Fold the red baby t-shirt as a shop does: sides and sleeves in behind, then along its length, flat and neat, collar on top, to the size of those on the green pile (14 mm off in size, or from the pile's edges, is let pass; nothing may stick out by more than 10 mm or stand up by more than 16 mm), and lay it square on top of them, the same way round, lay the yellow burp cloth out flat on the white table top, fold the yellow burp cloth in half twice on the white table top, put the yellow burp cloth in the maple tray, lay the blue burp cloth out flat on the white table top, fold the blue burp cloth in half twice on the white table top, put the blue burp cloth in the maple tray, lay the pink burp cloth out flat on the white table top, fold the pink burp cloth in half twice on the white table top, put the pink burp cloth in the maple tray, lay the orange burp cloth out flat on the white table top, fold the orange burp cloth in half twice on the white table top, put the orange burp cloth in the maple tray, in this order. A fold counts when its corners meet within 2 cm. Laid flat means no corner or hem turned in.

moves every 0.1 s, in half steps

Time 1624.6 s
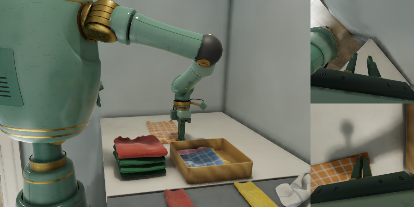C513 R527602520500600496512496401006e538509462 L428584581514595527569471566030e363566539

R501500483
R501500493
hold
R498500499
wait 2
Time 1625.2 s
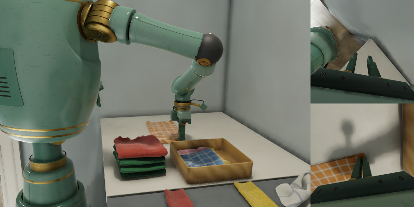C513 R527602518500600496512496401006e538508460 L428584581514595527569471566030e363566539

R500502500
hold
R500504500500498497500
hold
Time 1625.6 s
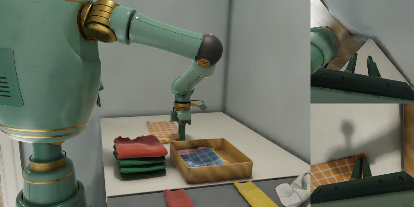C513 R527603518501600496513496401006e538508460 L428584581514595527569471566030e363566539

R500504500
R502506501
R500500500
hold
hold
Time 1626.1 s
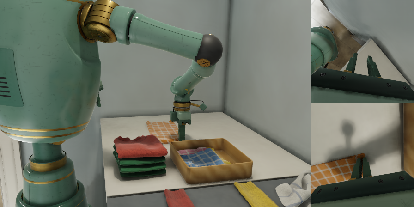C513 R527603518501600496513496401006e538509460 L428584581514595527569471566030e363566539

hold
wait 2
R500494500
R500486500
R502482501
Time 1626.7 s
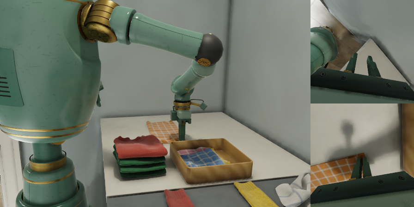C513 R527602518501600496513496401006e538508460 L428584581514595527569471566030e363566539

R499480502502502501500
R497480500
R498480499502500501510
R493478499504500501500
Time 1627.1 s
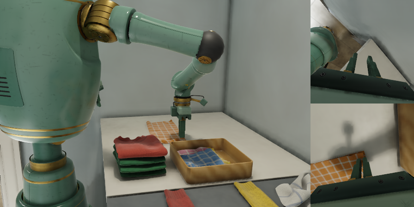C513 R527597518500600497512497401016e538506458 L428584581514595527569471566030e363566539

R483478499506500500506
R477482496507500498500
R475488495507500498506
R480494493506500500500
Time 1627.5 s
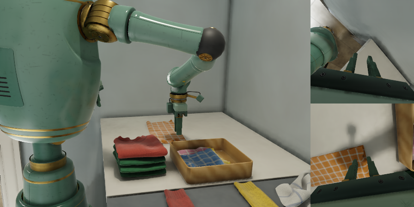C513 R523593518501600502512501401028e538504455 L428584581514595527569471566030e363566539

R481498494504500501506
R481502494504500501500
R481504494504500501503
R482506493
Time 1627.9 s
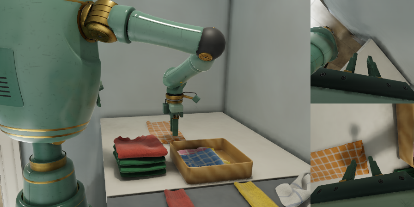C513 R519593516501600506512505401037e538504453 L428584581514595527569471566030e363566539

R485506496502500501500
R491504498
hold
hold
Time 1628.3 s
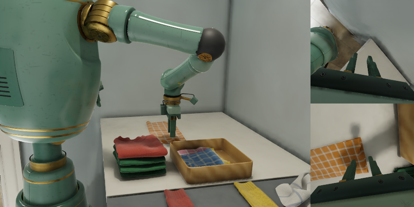C513 R517594516500600506512506401037e538504453 L428584581514595527569471566030e363566539

hold
R500504500
R500514500501498498500
R499524502
R499528502500498500500
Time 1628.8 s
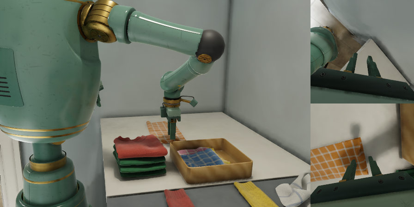C513 R517597516501600507513507401037e537506454 L428584581514595527569471566030e363566539

R499528502498498499500
R500524500500498497500
R499518502501498498500
R502510501
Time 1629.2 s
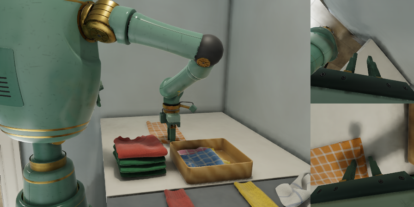C513 R517603516502600506515506401037e537509456 L428584581514595527569471566030e363566539

R500506500
R500504500
hold
hold
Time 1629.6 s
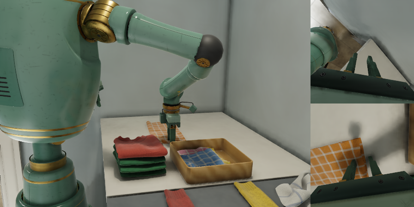C513 R517603516502600506515506401037e537509456 L428584581514595527569471566030e363566539

R500502500
hold
R500502500502500501496
R500502503
R499502507
